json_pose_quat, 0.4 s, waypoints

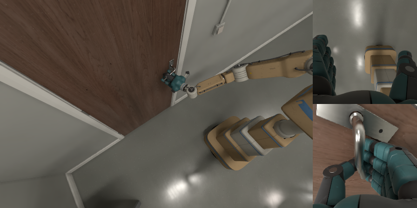R 443 -814 973, 16 -95 -26, -43 17 -89, 0, tips 0 -12 179, 43 3 182, 14 3 182, -14 3 182, -43 3 182. L 654 241 995, 0 0 -100, 0 -100 0, 156, tips 0 97 180, 43 -93 183, 14 -93 183, -14 -93 183, -43 -93 183. Camera 826 -313 1934, -18 -33 -93, -83 56 -4
{"right": {"position": [0.443, -0.814, 0.973], "rotation": [0.074, 0.227, -0.760, 0.604], "gripper": 0.000, "thumb": [0.000, -0.012, 0.179], "index": [0.043, 0.003, 0.182], "middle": [0.014, 0.003, 0.182], "ring": [-0.014, 0.003, 0.182], "little": [-0.043, 0.003, 0.182]}, "left": {"position": [0.654, 0.241, 0.995], "rotation": [0.001, -1.000, 0.000, 0.001], "gripper": 0.156, "thumb": [0.000, 0.097, 0.180], "index": [0.043, -0.093, 0.183], "middle": [0.014, -0.093, 0.183], "ring": [-0.014, -0.093, 0.183], "little": [-0.043, -0.093, 0.183]}}

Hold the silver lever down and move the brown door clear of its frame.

{"right": {"position": [0.425, -0.813, 0.953], "rotation": [0.153, 0.289, -0.751, 0.574], "thumb": [0.000, 0.006, 0.170], "index": [0.043, -0.003, 0.179], "middle": [0.014, -0.003, 0.179], "ring": [-0.014, -0.003, 0.179], "little": [-0.043, -0.003, 0.179]}, "left": {"position": [0.653, 0.241, 0.995]}}
